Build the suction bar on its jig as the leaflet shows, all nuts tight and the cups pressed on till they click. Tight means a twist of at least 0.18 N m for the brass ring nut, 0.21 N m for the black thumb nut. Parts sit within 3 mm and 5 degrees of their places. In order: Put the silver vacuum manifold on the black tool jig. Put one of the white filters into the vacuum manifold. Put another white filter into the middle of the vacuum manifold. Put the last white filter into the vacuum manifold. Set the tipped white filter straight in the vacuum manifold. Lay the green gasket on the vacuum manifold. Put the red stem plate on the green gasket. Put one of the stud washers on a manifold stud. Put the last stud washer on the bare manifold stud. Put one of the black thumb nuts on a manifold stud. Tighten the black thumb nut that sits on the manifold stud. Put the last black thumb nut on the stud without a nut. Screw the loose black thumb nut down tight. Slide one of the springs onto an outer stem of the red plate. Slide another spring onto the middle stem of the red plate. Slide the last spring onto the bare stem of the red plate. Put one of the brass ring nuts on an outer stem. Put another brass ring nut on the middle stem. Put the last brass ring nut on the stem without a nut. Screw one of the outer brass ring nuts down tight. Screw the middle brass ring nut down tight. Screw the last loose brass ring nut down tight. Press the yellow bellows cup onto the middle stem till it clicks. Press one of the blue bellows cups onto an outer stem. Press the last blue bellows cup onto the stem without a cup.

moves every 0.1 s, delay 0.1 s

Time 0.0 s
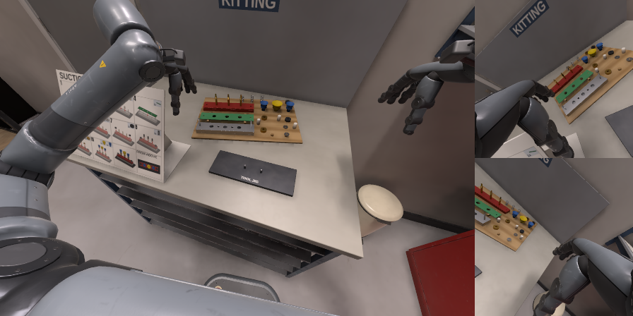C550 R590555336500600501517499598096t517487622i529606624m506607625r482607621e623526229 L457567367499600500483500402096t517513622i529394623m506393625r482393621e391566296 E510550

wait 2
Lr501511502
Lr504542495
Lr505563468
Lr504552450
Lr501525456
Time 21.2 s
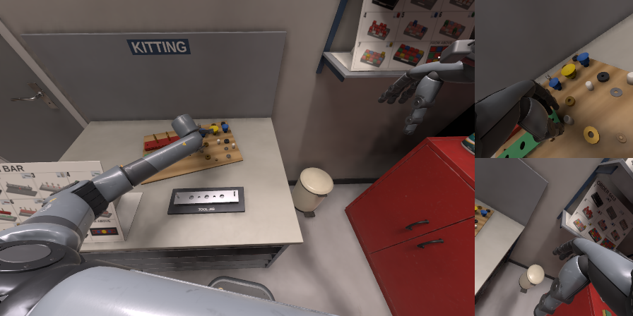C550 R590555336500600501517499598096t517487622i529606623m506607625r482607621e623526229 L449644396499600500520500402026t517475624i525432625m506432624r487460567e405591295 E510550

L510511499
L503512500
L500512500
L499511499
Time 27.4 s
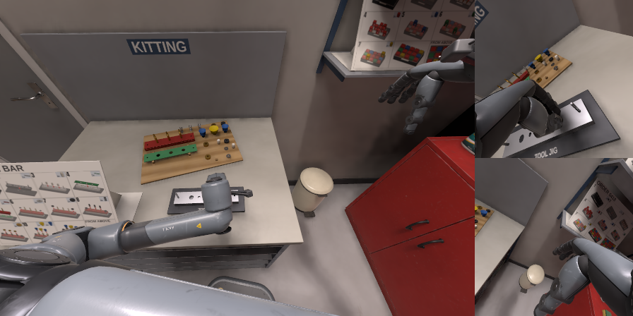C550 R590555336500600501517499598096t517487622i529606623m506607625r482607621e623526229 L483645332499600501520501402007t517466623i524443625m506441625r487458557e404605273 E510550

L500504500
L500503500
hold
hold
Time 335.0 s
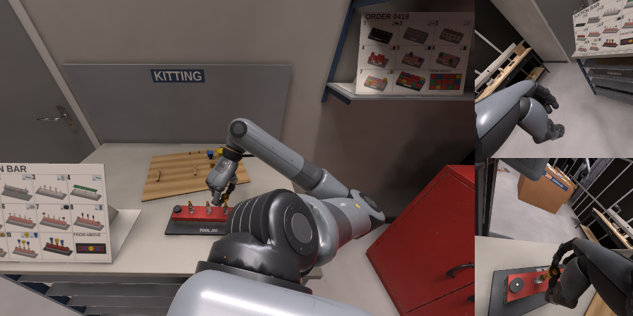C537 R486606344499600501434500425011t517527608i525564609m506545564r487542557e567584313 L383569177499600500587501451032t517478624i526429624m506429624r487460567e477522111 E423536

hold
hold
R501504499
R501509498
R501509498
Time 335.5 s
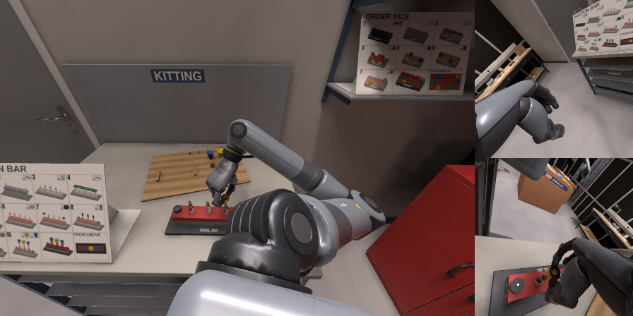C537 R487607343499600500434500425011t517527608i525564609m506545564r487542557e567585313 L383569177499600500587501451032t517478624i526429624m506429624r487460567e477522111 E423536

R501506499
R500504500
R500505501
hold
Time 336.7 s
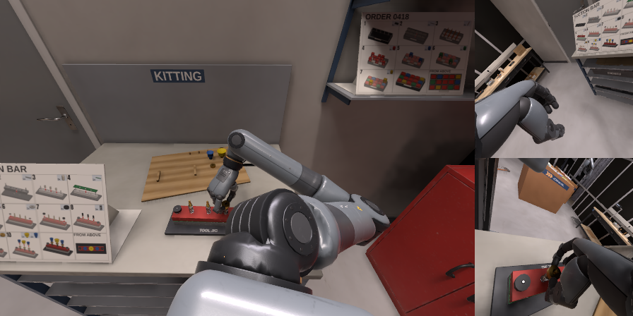C537 R487614343499600500434500425011t517527608i526564609m506545564r486543557e568585310 L383569177499600500587501451032t517478624i526429624m506429624r487460567e477522111 E423536

Rt500498500r500499501
Rt500498500i500502499
Rt500497500i500502499
R500500500t500496500i500504500
Rt500498499m500499503r500499502
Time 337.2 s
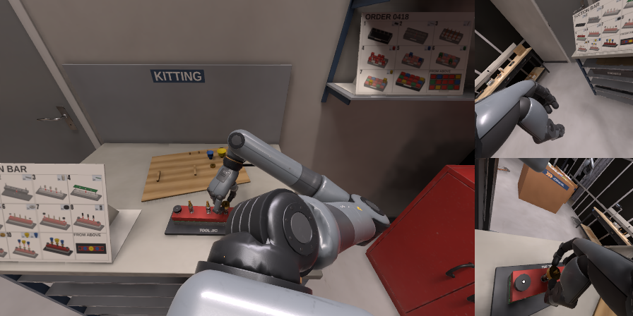C537 R487614343499600501434500425015t517524608i526566609m506545564r487542557e567585310 L383569177499600500587501451032t517478624i526429624m506429624r487460567e477522111 E423536

Rm500500506r500499505
Rt500501500i500501500m500499507r500499505
Rm500500506r500499506
Rm500500505r500500505
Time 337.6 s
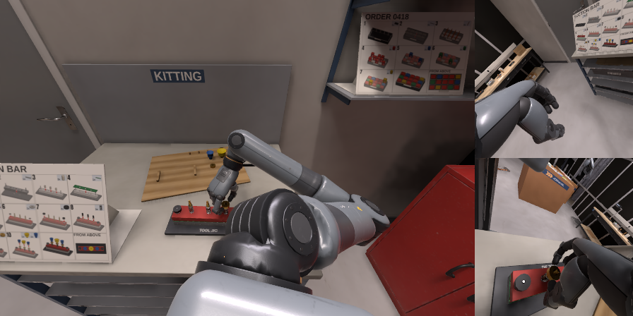C537 R487614343499600501434500425018t517522607i526570609m506544569r487541562e567585310 L383569177499600500587501451032t517478624i526429624m506429624r487460567e477522111 E423536

hold
Rm500500502r500500502
hold
R500498500
R500488500
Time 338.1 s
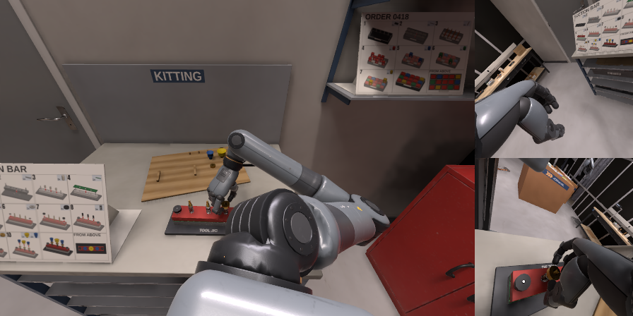C537 R487614343499600501434500425017t517523608i526570609m506544574r487540567e567585310 L383569177499600500587501451032t517478624i526429624m506429624r487460567e477522111 E423536

R500479501t500497500i500503500
R498483509500502499500t500496500i500504500
R495492519500505499500
R491497532500509500500
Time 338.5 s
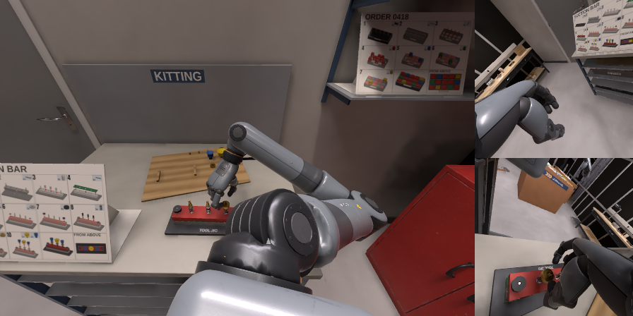C537 R486608345500600501433500426021t517520608i526572609m506544575r487540567e567584313 L383569177499600500587501451032t517478624i526429624m506429624r487460567e477522112 E423536

R489498542500511500500
R487500548500512500500
R487502550500512500500
R487504551501512500500e483494525
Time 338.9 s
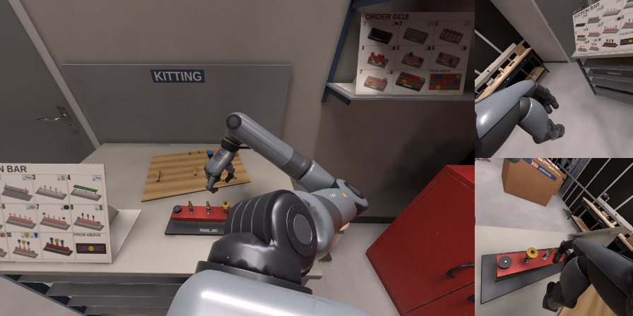C537 R482607362500600500422500437023t517519608i526574609m506544575r487540567e561583323 L383569177499600500587501451032t517478624i526429624m506429624r487460567e477522111 E423536

R487506551501512500500e482493524
R487509550501512501500e480494523
R487510550501512501500
R487512550501511500500
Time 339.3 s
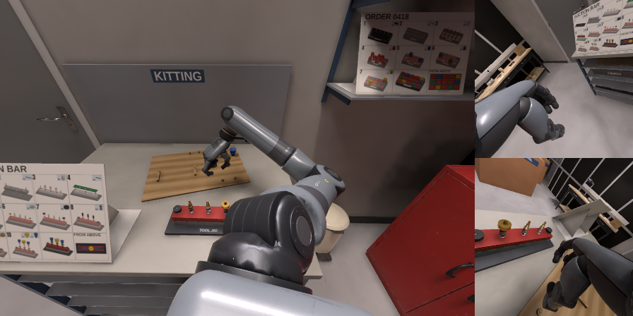C537 R476609384499600499412499452023t517519608i526574609m506544575r487540567e552581334 L383569177499600500587501451032t517478624i526429624m506429624r487460567e477522111 E423536

R487514549501511500500
R487517548502512500500
R488520547502512500500
R489522545501511500500
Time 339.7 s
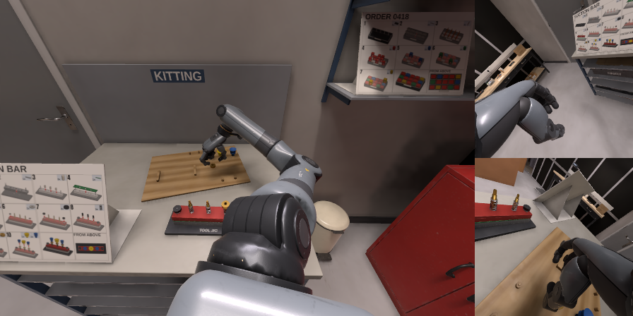C537 R470615405499600499406499467023t517519608i526574609m506544575r487540567e541579344 L383569177499600500587501451032t517478624i526429624m506429624r487460567e477522111 E423536

R490523540501510500500
R492521530502509500500
R495517520502506500500
R498509510501503500500
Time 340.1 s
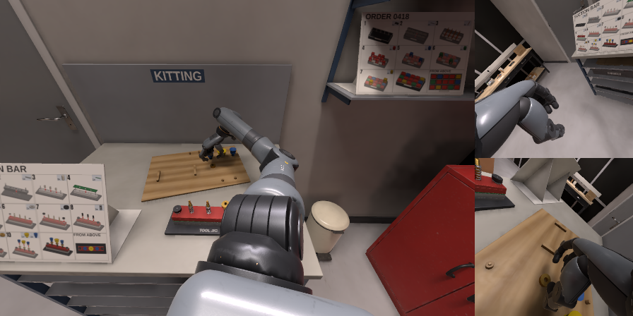C537 R466625422499600499402499482023t517519608i526574609m506544575r487540567e527578350 L383569177499600500587501451032t517478624i526429624m506429624r487460567e477522111 E423536

hold
hold
hold
hold
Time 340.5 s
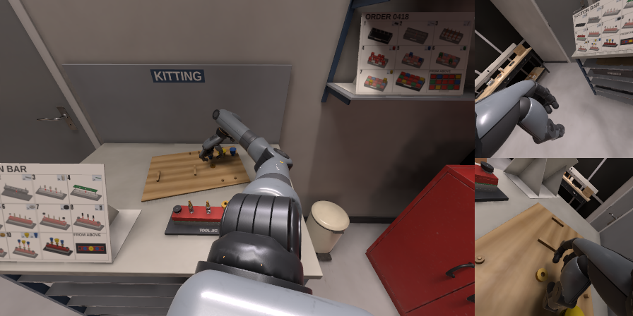C537 R465627424499600500401499485023t517519608i526574609m506544575r487540567e524578351 L383569177499600500587501451032t517478624i526429624m506429624r487460567e477522111 E423536

R500509496
R500516493
R500516495e504505496
R500513498e501502499
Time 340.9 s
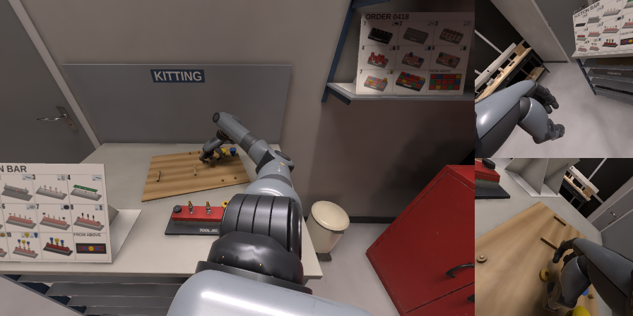C537 R465631423499600500401499485023t517519608i526574609m506544575r487540567e526580349 L383569177499600500587501451032t517478624i526429624m506429624r487460567e477522111 E423536

R500512500
R500510500
R500506500
hold
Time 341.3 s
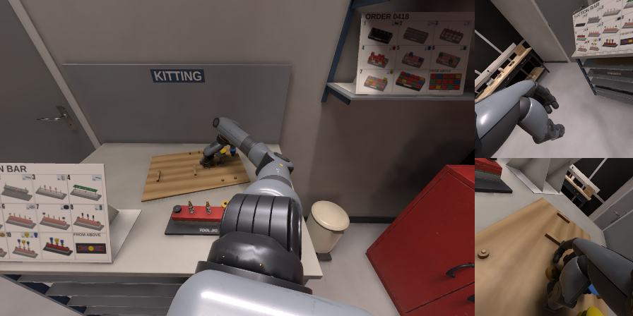C537 R465636423499600500401499485023t517519608i526574609m506544575r487540567e525581349 L383569177499600500587501451032t517478624i526429624m506429624r487460567e477522111 E423536

hold
Rt501503500i500497500
Rt501505500i500495500
hold
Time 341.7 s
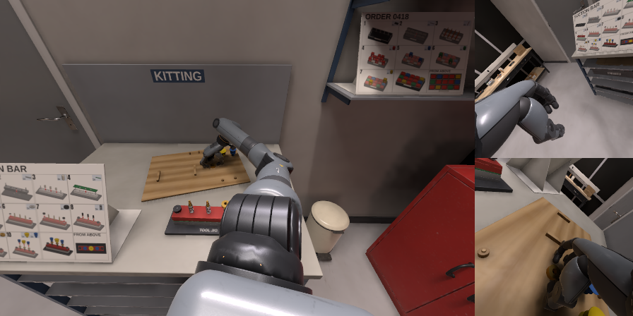C537 R465636423499600500401499485021t517520608i526572609m506544575r487540567e525581349 L383569177499600500587501451032t517478624i526429624m506429624r487460567e477522111 E423536

Rt500503500i500495500
Ri500495500
Rt500502500i500495500
Rt500502500i500495500
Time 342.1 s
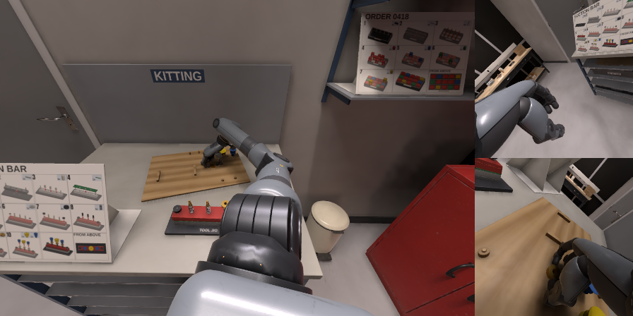C537 R465636423499600500401499485014t518524608i526566609m506544575r487540567e525581349 L383569177499600500587501451032t517478624i526429624m506429624r487460567e477522111 E423536

Rt500499500i500499500
Rt500501499i500498499m500500499r500500499
Rt500504499i500497498m500500497r500500497
Rt500504499
Rt500505499i500496499m500500497r500500497
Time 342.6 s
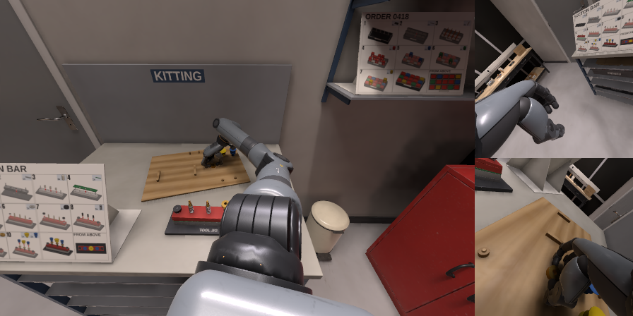C537 R465636423499600500401499485013t517524607i526564608m506544573r487540566e525581349 L383569177499600500587501451032t517478624i526429624m506429624r487460567e477522111 E423536

Ri499495499m500500497r500500497
Rm500500497r500500497
Rm500500497r500500497
hold
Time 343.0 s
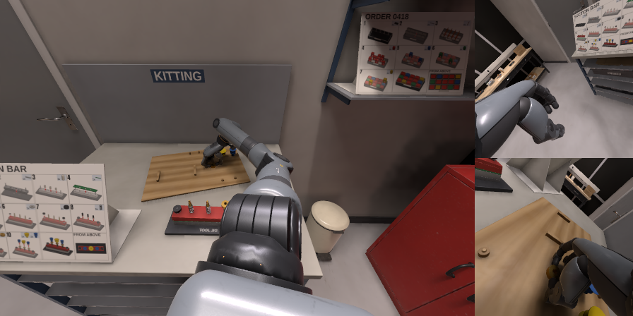C537 R465636423499600500401499485011t517526608i526564609m506544569r487540562e525581349 L383569177499600500587501451032t517478624i526429624m506429624r487460567e477522111 E423536

R500497500m500500497r500500497
R500493500
R499490500
R500489499i500494497m500501498r500501499
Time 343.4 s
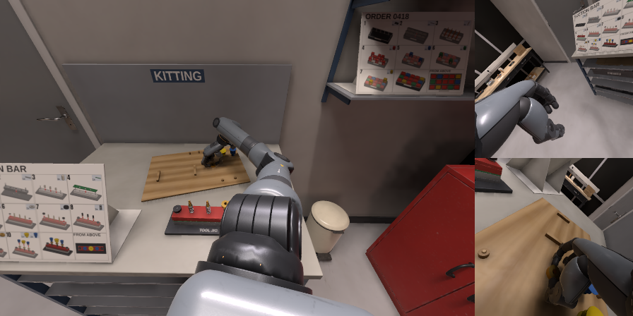C537 R466635422499600500401499485011t517526608i526565609m506544566r487540558e525581349 L383569177499600500587501451032t517478624i526429624m506429624r487460567e477522111 E423536

R501486494500498500500
R501483487500495500500
R501477477500491500500m500500499r500501499
R502472468500489500500
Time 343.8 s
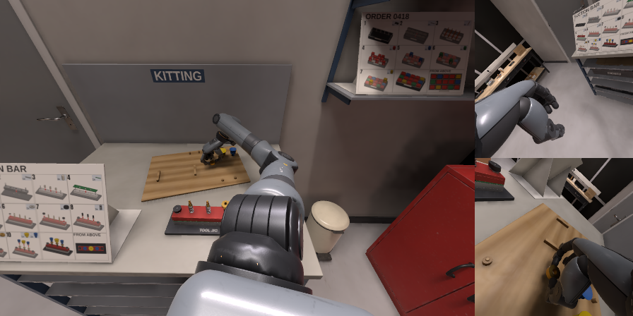C537 R466629420499600501402499481011t517526608i526564609m506545564r487541558e529580349 L383569177499600500587501451032t517478624i526429624m506429624r487460567e477522111 E423536

R504471461500488500500
R504474457499486500500
R503477454499485500500e522498488
R503479453499486500500
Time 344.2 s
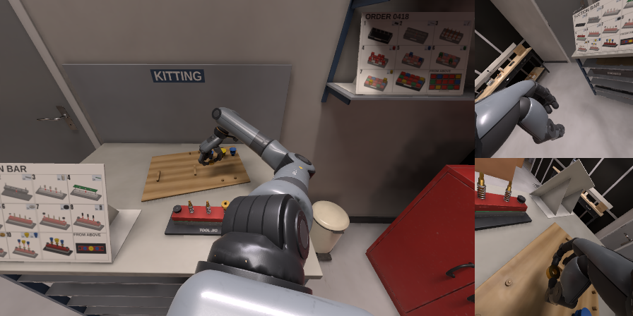C537 R467617404499600502407500464011t517526608i526564609m506545564r487542557e539579344 L383569177499600500587501451032t517478624i526429624m506429624r487460567e477522111 E423536

R504482452499486500500
R504485451498485500500
R504487450498485500500
R503489449499485500500
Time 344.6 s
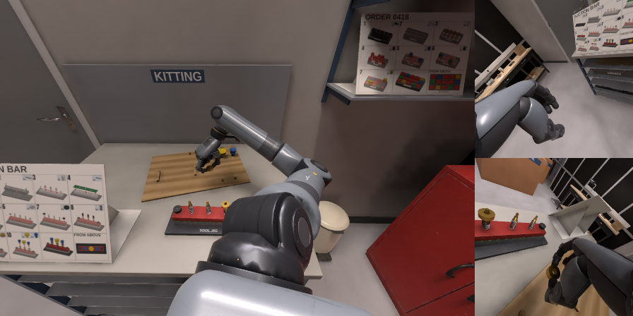C537 R468609383499600502417500444011t517526608i526564609m506545564r487542557e548580338 L383569177499600500587501451032t517478624i526429624m506429624r487460567e477522111 E423536

R503491449499485499500e514501488
R504494449499484499500e512500490
R504497451499484500500e510502490
R503500454499485500500
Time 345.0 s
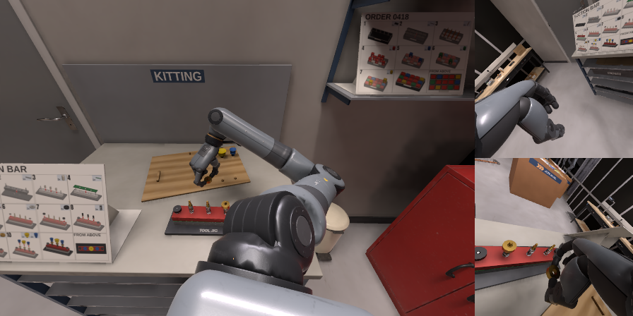C537 R470605361499600502432501427011t517526608i526564609m506545564r487542557e554581333 L383569177499600500587501451032t517478624i526429624m506429624r487460567e477522111 E423536

R502502464498487500500
R501503475498490500500
R501503487499495500500
hold
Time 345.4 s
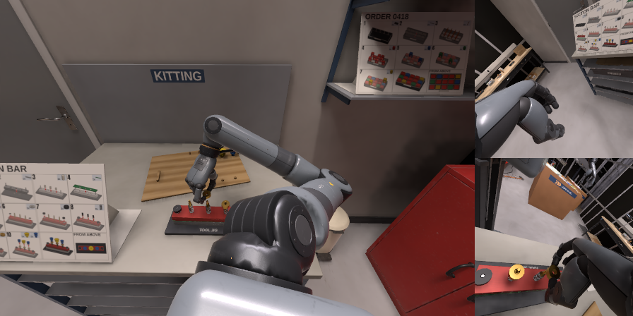C537 R471605345499600501447500415011t517526608i526564609m506545564r487542557e557582330 L383569177499600500587501451032t517478624i526429624m506429624r487460567e477522111 E423536

hold
hold
hold
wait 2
R500504499
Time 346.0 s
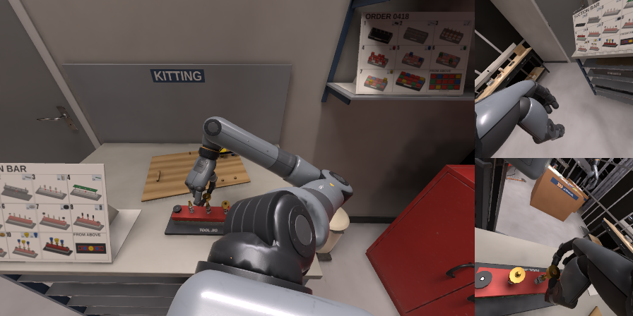C537 R471606344499600501448500415011t517526608i526564609m506545564r487542557e557582329 L383569177499600500587501451032t517478624i526429624m506429624r487460567e477522111 E423536

R500508499
R501507499499500500500
R501505499
R500505500500500500500
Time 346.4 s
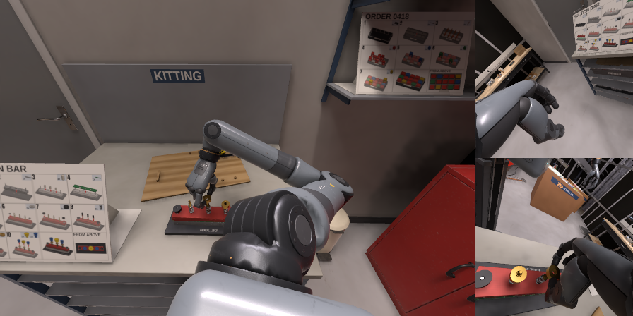C537 R471608344499600500448499415011t517526608i526564609m506545564r487542557e557583328 L383569177499600500587501451032t517478624i526429624m506429624r487460567e477522111 E423536

R500505500
R500503500
hold
hold
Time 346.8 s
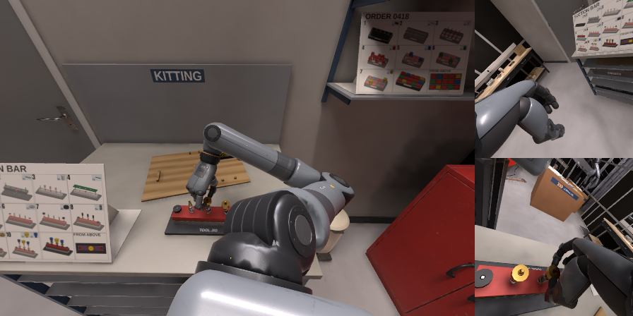C537 R471610344499600500448500415011t517526608i526564609m506545564r487542557e557583328 L383569177499600500587501451032t517478624i526429624m506429624r487460567e477522111 E423536

R500505500
R500510500
R500509500
R500505500t501502500i500496498r500501500
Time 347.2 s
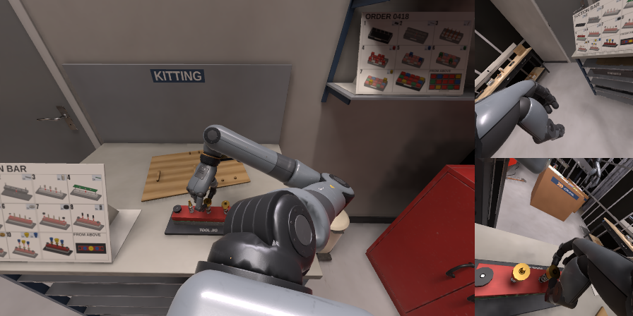C537 R471613344499600500448499415011t517526608i526564609m506545564r487542557e558584327 L383569177499600500587501451032t517478624i526429624m506429624r487460567e477522111 E423536

Rt500501500i500498499
Rt500499500i500501500r500499500
Ri500501500r500499500
R500500500t500498500i500502500
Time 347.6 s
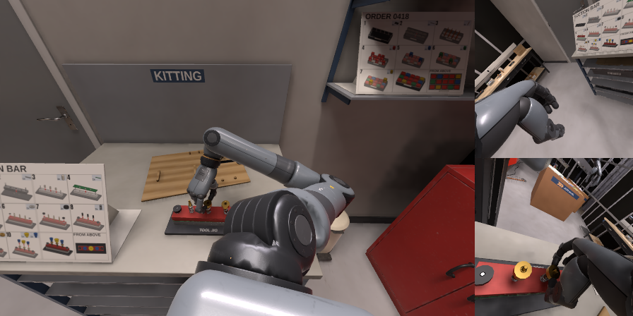C537 R471614344499600500448500415012t517526608i526565609m506545564r486543557e558584327 L383569177499600500587501451032t517478624i526429624m506429624r487460567e477522111 E423536

Rt500497500i500502500
Rt500496500i500503500
Rt500498500i500504500m500499503r500500502
Rm500500506r500499505
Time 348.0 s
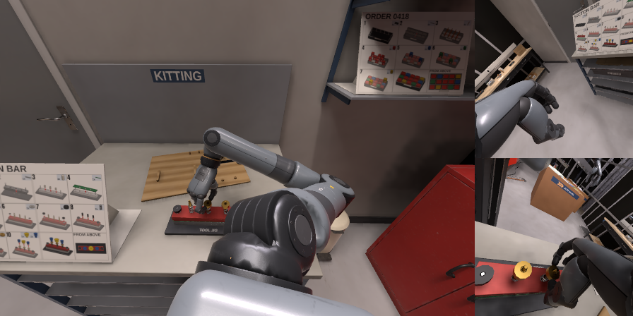C537 R471614344499600500448500415017t517523608i526568610m506545564r487542557e558584327 L383569177499600500587501451032t517478624i526429624m506429624r487460567e477522111 E423536

Ri500501500m500500506r500499505
Rm500500506r500499506
Ri500500499m500500505r500499505
Rm500500504r500500504
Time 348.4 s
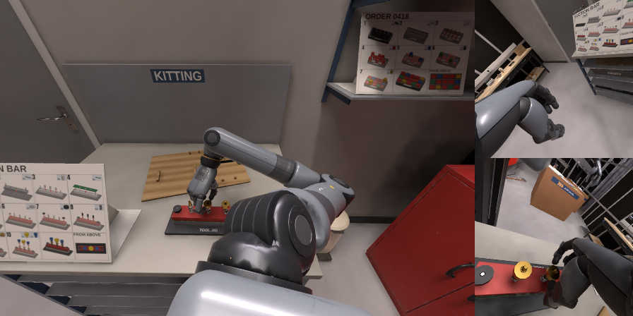C537 R471614344499600500448500415018t517522608i526570610m506544570r487541562e558584327 L383569177499600500587501451032t517478624i526429624m506429624r487460567e477522111 E423536

hold
Rr500500501
R500498500m500500501
R500489499
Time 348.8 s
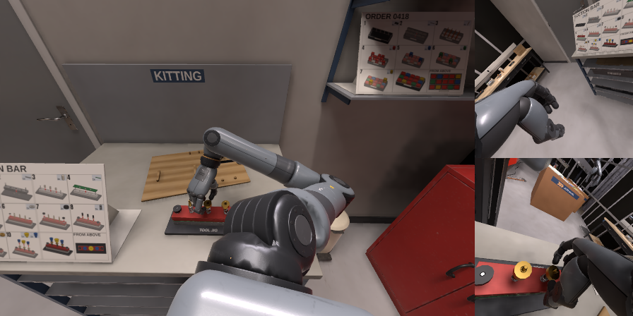C537 R471614344499600500448500415019t517522608i526570609m506544574r487540566e558584327 L383569177499600500587501451032t517478624i526429624m506429624r487460567e477522111 E423536

R500479500t500497499i500503500
R501480502500505500500
R501485505500511500500
R502488508500515500500
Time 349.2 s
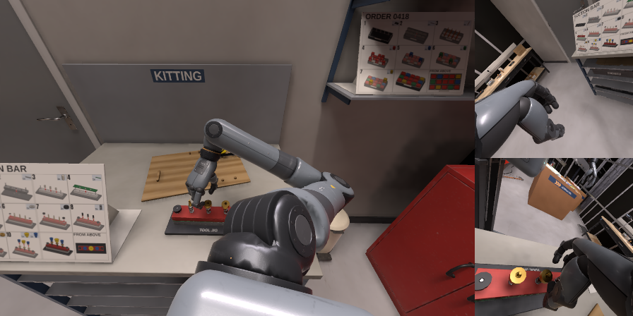C537 R472606344499600500444500417022t517520607i526573609m506544575r487540566e557583328 L383569177499600500587501451032t517478624i526429624m506429624r487460567e477522111 E423536

R502489511500517500500e506497494
R503491514500518500500e506496494
R503492516500518500500
R503494517500518500500
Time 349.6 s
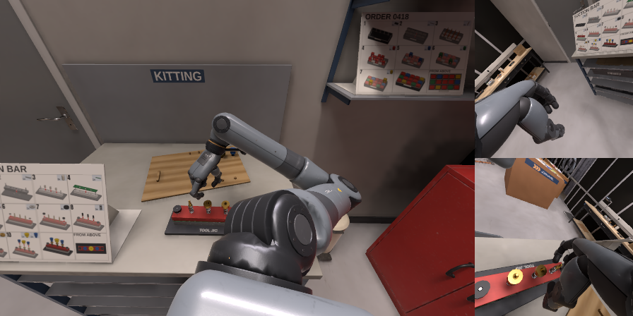C537 R473602350499600500424500435023t517519607i526573609m506544575r487540566e560582325 L383569177499600500587501451032t517478624i526429624m506429624r487460567e477522111 E423536

R503496519500518500500
R504497520500518500500
R504498520500518500500
R504499520500518500500
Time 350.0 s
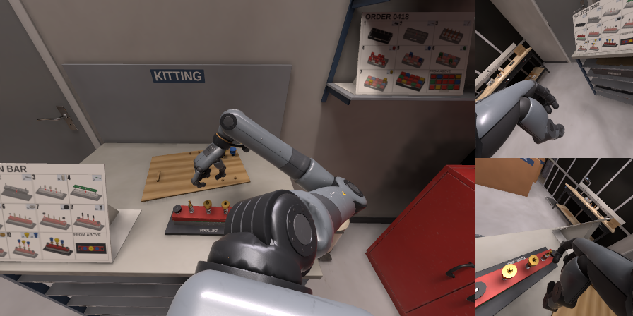C537 R474600358499600500409499458023t517519607i526573609m506544575r487540566e562583323 L383569177499600500587501451032t517478624i526429624m506429624r487460567e477522111 E423536

R504499520501518500500
R504500520501518500500
R504502520500518500500
R503503520500518500500e499506496
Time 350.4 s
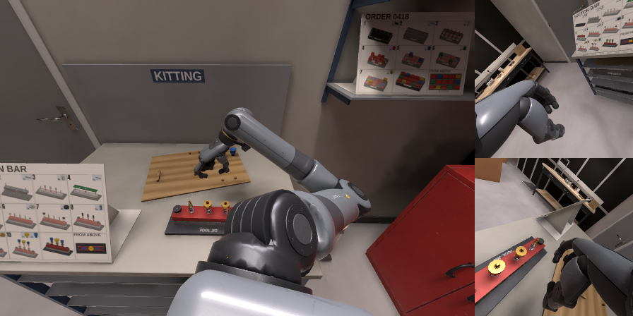C537 R476600367500600500401500484023t517519607i526573609m506544575r487540566e563583321 L383569177499600500587501451032t517478624i526429624m506429624r487460567e477522111 E423536

R503504520501518500500e495513496
R503505520501518500500e496512495
R503506519500518500500
R503507517500518500500
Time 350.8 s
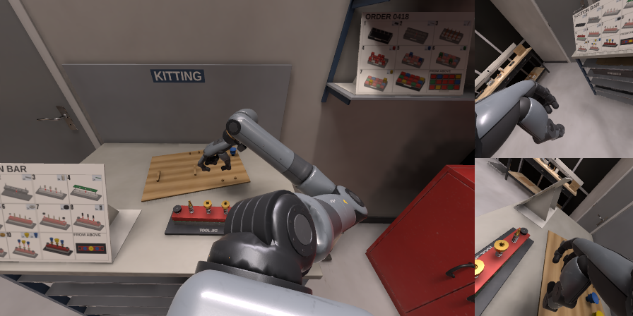C537 R477602376499600500401499511023t517519607i526573609m506544575r487540566e562587319 L383569177499600500587501451032t517478624i526429624m506429624r487460567e477522111 E423536

R504509516501518500500
R503511514501518500500
R502512512501518500500
R501513509501515500500
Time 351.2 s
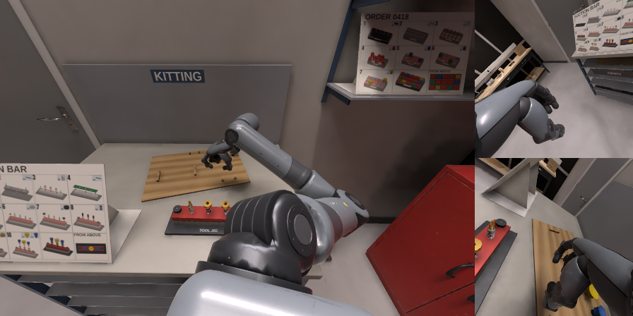C537 R479606383499600500408499538023t517519607i526573609m506544575r487540566e562588317 L383569177499600500587501451032t517478624i526429624m506429624r487460567e477522111 E423536

R501513506500512500500
R501508503500507500500
hold
hold
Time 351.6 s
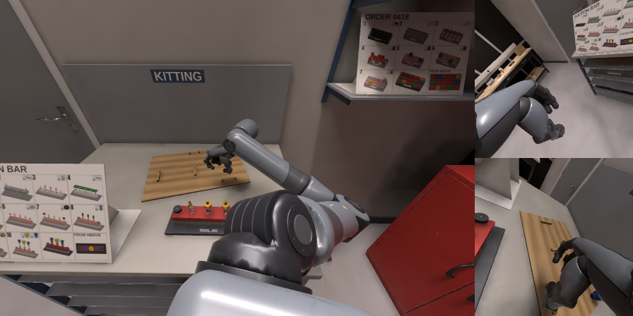C537 R479611385499600500414499552023t517519607i526573609m506544575r487540566e562590315 L383569177499600500587501451032t517478624i526429624m506429624r487460567e477522111 E423536

hold
B504500500
B515500500
R498500500 B526500498
B528500494
